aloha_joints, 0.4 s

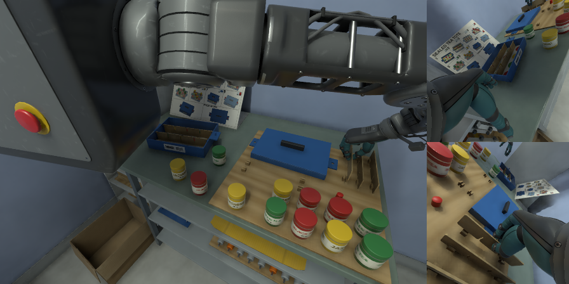R joints 63 83 -103 55 155 -66 -134, 385 -663 66, 20 -6 -98, 26 97 0, 0, tips 16 38 123, 25 50 125, 7 50 124, -10 42 56. L joints -44 61 11 143 53 -50 -7, 303 246 114, 0 0 -100, -71 71 0, 96, tips 15 12 123, 21 -106 124, 4 -106 125, -13 -107 122. Torso joints 408. Base. Camera -242 -350 532, 77 23 -59, 26 -97 -5
[-0.769, 1.062, 0.198, 2.488, 0.926, -0.868, -0.124, 1.00, 0.015, 0.012, 0.123, 0.021, -0.106, 0.124, 0.004, -0.106, 0.125, -0.013, -0.107, 0.122, 1.108, 1.447, -1.792, 0.968, 2.697, -1.156, -2.338, 0.00, 0.016, 0.038, 0.123, 0.025, 0.050, 0.125, 0.007, 0.050, 0.124, -0.010, 0.042, 0.056, 0.408, 0.000, 0.000, 0.000]

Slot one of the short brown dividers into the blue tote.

[-0.772, 1.062, 0.202, 2.488, 0.928, -0.869, -0.125, 1.00, 0.015, 0.012, 0.123, 0.021, -0.106, 0.124, 0.004, -0.106, 0.125, -0.013, -0.107, 0.122, 1.200, 1.582, -1.702, 1.179, 2.521, -1.168, -2.153, 0.00, 0.019, 0.064, 0.111, 0.020, 0.037, 0.118, 0.004, 0.036, 0.116, -0.010, 0.042, 0.056, 0.408, 0.000, 0.000, 0.000]
